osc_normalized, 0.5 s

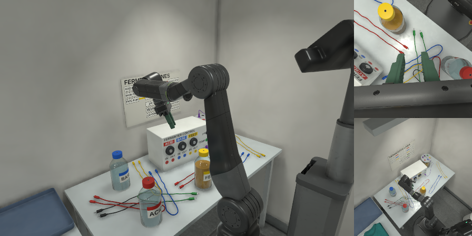R 498 -92 1163, -29 -25 -92, -67 74 0, 27. Base. Camera -229 532 1537, 70 -63 -33, -68 -74 -3

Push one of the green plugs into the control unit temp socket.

[-0.031, -0.040, -0.414, -0.112, 0.128, -0.001, 0.51, 0.000, 0.000, 0.000]
